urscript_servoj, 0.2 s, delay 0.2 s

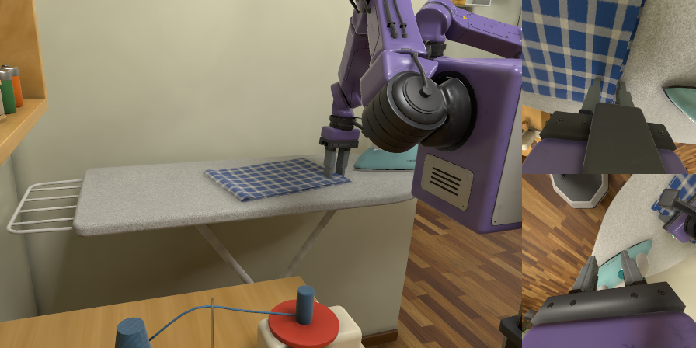R joints 103 31 101 107 59 130 -113, 414 -61 1082, 0 0 -100, 58 82 0, 42. L joints 139 -13 13 97 8 -50 47, 501 119 893, -2 8 -100, 20 -98 -8, 30. Torso joints 726. Camera -472 647 1256, 90 -30 -32, -30 -95 3
servoj([1.7955, 0.5479, 1.7650, 1.8743, 1.0345, 2.2659, -1.9679]) # right
rq_move(140) # right
servoj([2.4279, -0.2218, 0.2348, 1.6880, 0.1377, -0.8805, 0.8202]) # left
rq_move(172) # left
set_torso([0.726])

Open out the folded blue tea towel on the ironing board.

servoj([1.7967, 0.5433, 1.7630, 1.8677, 1.0343, 2.2660, -1.9706]) # right
servoj([2.4243, -0.2170, 0.2228, 1.6991, 0.1316, -0.8674, 0.8144]) # left
rq_move(222) # left
